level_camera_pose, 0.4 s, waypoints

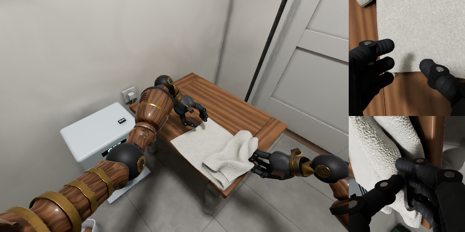R 302 599 335, -45 75 49, 51 66 -55, 1, tips 0 -12 144, 23 -3 144, 0 7 148, -23 -2 145. L 108 582 538, 64 76 -11, -72 54 -44, 30, tips 0 25 145, 23 -23 146, 0 -23 147, -23 -23 146. Head 3 46. Camera 1104, 0 72 70, 100 0 0
R575650334455575549551566445001t500500500i500500500m500500500r500500500 L527645385564576489428554456030t500500500i500500500m500500500r500500500 E500500

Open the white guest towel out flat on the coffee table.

R576650334455575549551566445000t500510495i500501500m500490496r500497498 L530646383565574486429555456029t500499499m500501499r500499500
